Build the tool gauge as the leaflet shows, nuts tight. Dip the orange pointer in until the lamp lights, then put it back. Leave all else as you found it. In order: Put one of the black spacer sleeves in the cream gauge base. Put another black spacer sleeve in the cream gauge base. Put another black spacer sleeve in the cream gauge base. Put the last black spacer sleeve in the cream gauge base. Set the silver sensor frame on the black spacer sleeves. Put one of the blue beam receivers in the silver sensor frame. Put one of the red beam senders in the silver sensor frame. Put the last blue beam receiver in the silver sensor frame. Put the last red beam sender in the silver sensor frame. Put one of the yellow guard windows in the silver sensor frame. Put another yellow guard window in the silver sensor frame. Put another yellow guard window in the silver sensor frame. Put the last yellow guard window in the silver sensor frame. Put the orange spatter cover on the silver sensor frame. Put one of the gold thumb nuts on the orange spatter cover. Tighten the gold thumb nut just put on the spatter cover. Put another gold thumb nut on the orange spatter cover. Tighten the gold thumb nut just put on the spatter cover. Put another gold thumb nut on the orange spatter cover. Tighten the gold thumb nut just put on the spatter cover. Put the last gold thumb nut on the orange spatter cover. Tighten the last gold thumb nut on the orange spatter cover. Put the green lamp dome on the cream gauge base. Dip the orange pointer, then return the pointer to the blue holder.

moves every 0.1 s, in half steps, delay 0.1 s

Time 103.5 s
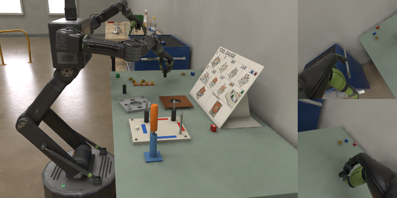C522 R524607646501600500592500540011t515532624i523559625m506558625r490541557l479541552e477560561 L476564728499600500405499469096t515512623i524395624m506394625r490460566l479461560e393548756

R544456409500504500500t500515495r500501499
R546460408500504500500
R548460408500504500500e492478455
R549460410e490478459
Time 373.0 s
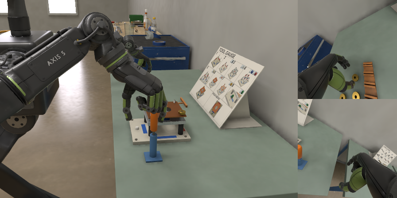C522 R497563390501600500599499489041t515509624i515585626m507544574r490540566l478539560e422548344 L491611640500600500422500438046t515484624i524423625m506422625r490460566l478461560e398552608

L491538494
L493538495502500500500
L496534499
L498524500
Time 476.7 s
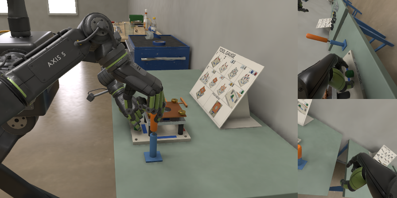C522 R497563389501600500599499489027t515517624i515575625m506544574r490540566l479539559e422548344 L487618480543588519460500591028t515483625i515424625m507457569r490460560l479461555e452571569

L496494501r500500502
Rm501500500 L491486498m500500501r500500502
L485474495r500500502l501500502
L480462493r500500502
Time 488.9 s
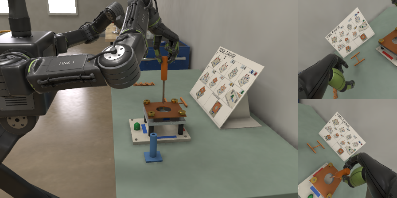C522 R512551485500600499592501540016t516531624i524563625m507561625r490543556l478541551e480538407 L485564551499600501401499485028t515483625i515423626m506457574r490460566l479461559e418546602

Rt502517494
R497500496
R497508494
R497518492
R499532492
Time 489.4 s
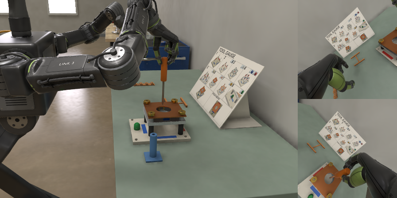C522 R512553484500600499592500540015t516531624i524563625m507560625r490543556l478541551e480538406 L485564551499600501401499485028t515483625i515423626m506457574r490460566l479461559e418546602

R499540492
R499538494
R500532498
R500524498
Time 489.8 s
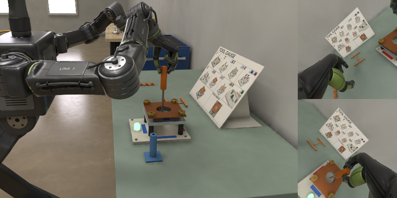C522 R512561483500600499592500540015t516531624i524563625m507560625r490543556l478541551e480544404 L485564551499600501401499485028t515483625i515423626m506457574r490460566l479461559e418546602

R497514496
R497506496
R498500498
hold
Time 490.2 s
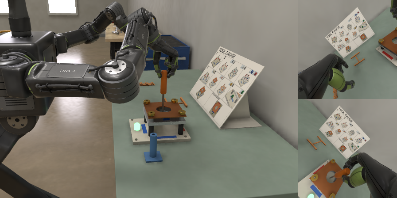C522 R512565483500600499592500540015t516531624i524563625m507560625r490543556l478541551e480546403 L485564551499600501401499485028t515483625i515423626m506457574r490460566l479461559e418546602

hold
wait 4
R497474496e498480498
R497448494
R496426487
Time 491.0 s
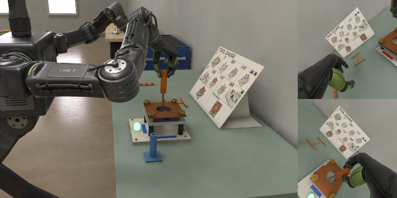C522 R512564483500600499592501540015t516531624i524563625m507560625r490543556l478541551e480544403 L485564551499600501401499485028t515483625i515423626m506457574r490460566l479461559e418547602

R491420471
R484444436
R480478400
R477496384
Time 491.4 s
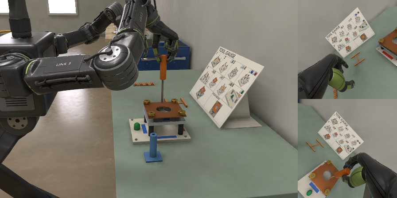C522 R511548477500600499592500540015t516531624i524563625m507560625r490543556l478541551e478537399 L485564551499600501401499485028t515483625i515423626m506457574r490460566l479461559e418547602

R475498387
R474498391e455514409
R475498397e450514414
R478504415e453516429
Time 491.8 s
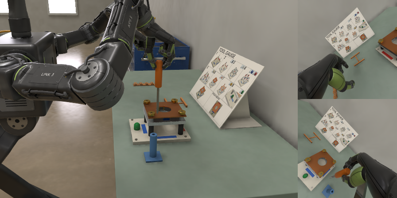C522 R506548455500600500592500540015t516531624i524563625m507560625r490543556l478541551e470541379 L485564550499600501401499485028t515483625i515423626m506457574r490460566l479461559e418547602

R484516434e460520446
R493524461e471520463
R497526482
R499516496
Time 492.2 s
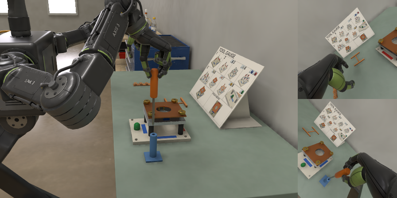C522 R502552437500600500592500540015t516531624i524563625m507560625r490543556l478541551e461545366 L485564550499600501401499485028t515483625i515423626m506457574r490460566l479461559e418546602

R498504500
hold
hold
hold
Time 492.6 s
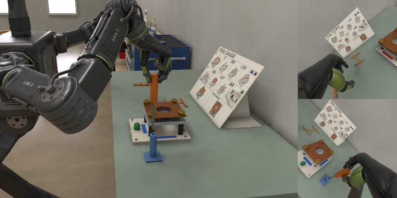C522 R502554437500600499592500540015t516531624i524563625m507560625r490543556l478541551e460546365 L485564551499600501401499485028t515483625i515423626m506457574r490460566l479461559e418546602

hold
hold
R498496502
hold
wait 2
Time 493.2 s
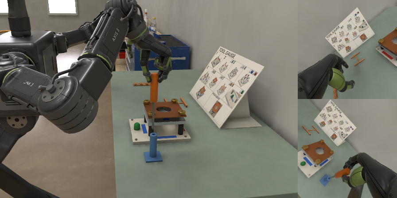C522 R502554437500600499592500540015t516531624i524563625m507560625r490543556l478541551e460546366 L485564551499600501401499485028t515483625i515423626m506457574r490460566l479461559e418546602

hold
hold
Rt501516495m499490496
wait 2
R500500498
R503502495
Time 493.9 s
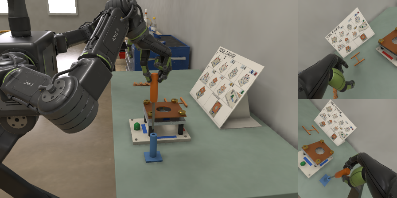C522 R502554437500600499592500540015t516531624i524563625m506560625r490543556l478541551e460546366 L485564551499600501401499485028t515483625i515423626m506457574r490460566l479461559e418546602

R504506497
R500508500
R498516500
R500526500
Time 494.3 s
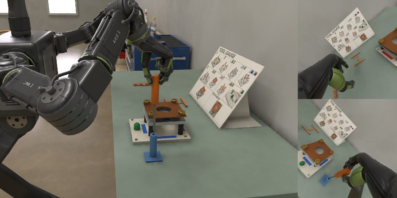C522 R503555436500600499592501540015t516531624i524563625m506560625r490543556l478541551e460547365 L485564551499600501401499485028t515483625i515423626m506457574r490460566l479461559e418546602

R500540500
R498552500
R500558500
R500560500
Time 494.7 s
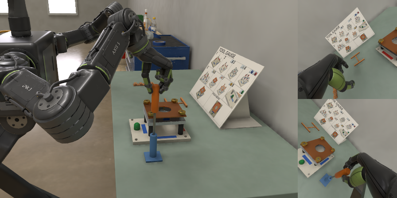C522 R504564437500600499592501540015t516531624i524563625m506560625r490543556l478541551e458551363 L485564551499600501401499485028t515483625i515423626m506457574r490460566l479461559e418546602

R498552498
R496542499
R498530498
R498520500
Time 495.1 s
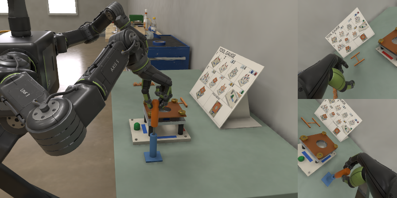C522 R504576436500600499592501540015t516531624i524563625m506560625r490543556l478541551e454556361 L485564551499600501401499485028t515483625i515423626m506457574r490460566l479461559e418546602

hold
R498500500
Rt500516495m500491496
hold
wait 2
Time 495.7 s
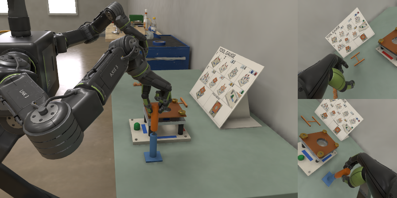C522 R504579437500600499592500540015t516531624i524562625m506560625r490543556l478541551e454557360 L485564551499600501401499485028t515483625i515423626m506457574r490460566l479461559e418546602

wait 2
Rt500508498i499495499m500495498
Rt500499500i500499500m500499500
Rt500498500i500502500m500502500
Rt500497500i500505500m500505500
Rt500491500i500511500m500514500r500499502l500499501
Rt499481500i500519500m500522500r500496503l501497503
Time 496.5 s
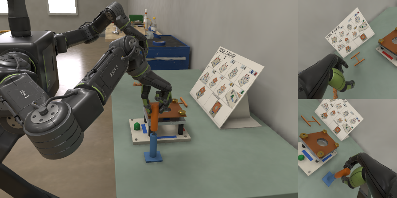C522 R504579437500600499592501540022t516527624i524566625m507563625r490543556l478541551e454557360 L485564551499600501401499485028t515483625i515423626m506457574r490460566l479461559e418546602

Rt499486500i500514500m500516500r500499505l501498505
Rr500499503l500499503
Rr500501505l500500502
Rr500499505l500501503
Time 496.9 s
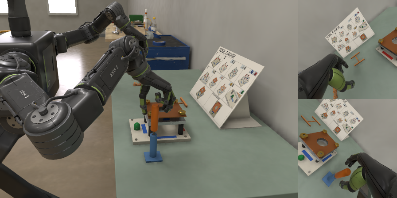C522 R504579437500600499592500540054t515512624i524581625m507582625r490541561l478539555e454557360 L485564551499600501401499485028t515483625i515423626m506457574r490460566l479461559e418546602

Rr500499505
Rr500500502l500501503
R498488498r500500501l500500502
R498472498
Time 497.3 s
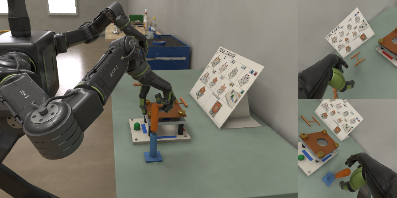C522 R504579436500600499592501540055t515512624i524582625m507582625r490540566l478540559e454557360 L485564551499600501401499485028t515483625i515423626m506457574r490460566l479461559e418546602

R495456493
R487442482l501499500
R477440465
R466450449
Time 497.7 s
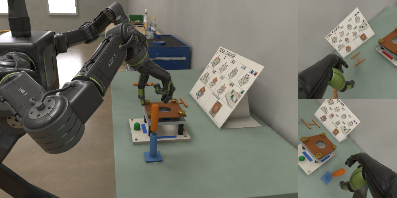C522 R502569434500600499592500540055t515512624i524582625m507582625r490540566l479539559e454554360 L486564551499600501401499485028t515483625i515423626m506457574r490460566l479461559e418546602

R465464443
R470472449
R477480462
R481488473
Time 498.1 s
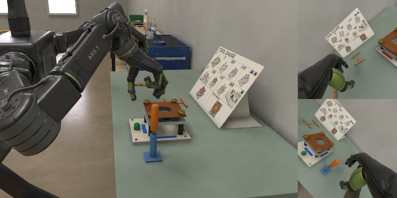C522 R495562422500600499592500540055t515512624i524582625m507582625r490540566l479539559e445551353 L485564550499600501401499485028t515483625i515423626m506457574r490460566l479461559e418546602

R487492484
hold
hold
hold
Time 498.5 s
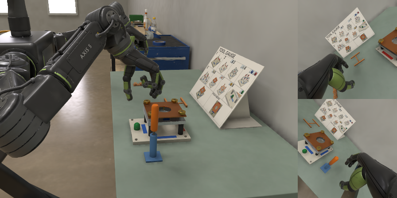C522 R493561420500600499592500540055t515512624i524582625m507582625r490540566l479539559e441550351 L486564551499600501401499485028t515483625i515423626m506457574r490460566l479461559e418546602

hold
hold
hold
hold
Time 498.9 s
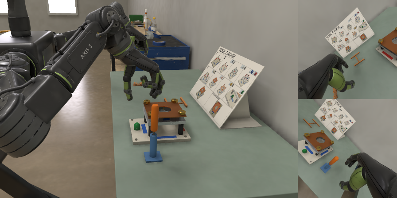C522 R493561420500600499592500540055t515512624i524582625m507582625r490540566l479539559e441550351 L485564550499600501401499485028t515483625i515423626m506457574r490460566l479461559e418546602

hold
hold
hold
hold
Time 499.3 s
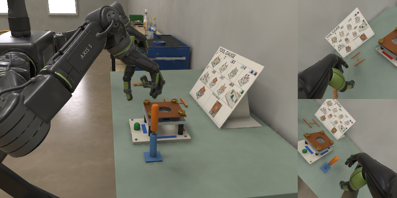C522 R493561420500600499592500540055t515512624i524582625m507582625r490540566l479539559e441550351 L485564550499600501401499485028t515483625i515423626m506457574r490460566l479461559e418546602

hold
hold
hold
hold
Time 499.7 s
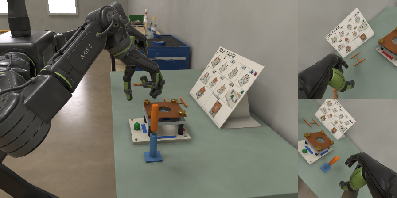C522 R493561420500600499592500540055t515512624i524582625m507582625r490540566l479539559e441550351 L485564551499600501401499485028t515483625i515423626m506457574r490460566l479461559e418546602

done
